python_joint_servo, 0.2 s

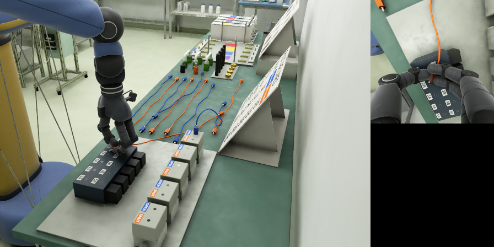R joints 90 54 -112 89 -68 0 151, 779 -480 65, 1 0 -100, 90 -43 1, 0, tips 0 -13 160, 15 -1 157, -15 14 162. Torso joints 843. Camera 1176 -1233 622, -22 84 -49, 97 26 2
arm.servo_j([1.576, 0.947, -1.957, 1.561, -1.184, -0.007, 2.632])
arm.gripper.move(0.000)
arm.move_thumb(0.000, -0.013, 0.160)
arm.move_index(0.015, -0.001, 0.157)
arm.move_middle(-0.015, 0.014, 0.162)
torso.move(0.843)

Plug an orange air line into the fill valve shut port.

arm.servo_j([1.575, 0.946, -1.957, 1.561, -1.183, -0.008, 2.632])
arm.gripper.move(0.004)
arm.move_thumb(0.000, -0.016, 0.160)
arm.move_index(0.015, 0.004, 0.157)
arm.move_middle(-0.015, 0.019, 0.162)
